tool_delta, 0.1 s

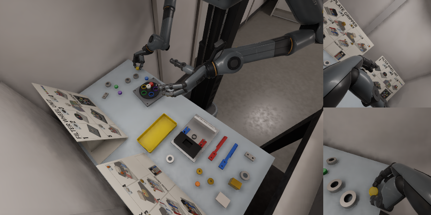R -213 738 794, -25 86 -44, -77 9 63, 10, tips 16 27 123, 25 63 124, 6 44 69, -13 40 60. L -5 412 392, -91 9 40, 36 -29 89, 96, tips 17 13 122, 29 -106 123, 6 -107 125, -18 -107 121. Camera 1643, -6 85 52, 100 6 0

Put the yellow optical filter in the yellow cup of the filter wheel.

R524484477502499496490t502504500i500496499m500500498r500501498 L500500500
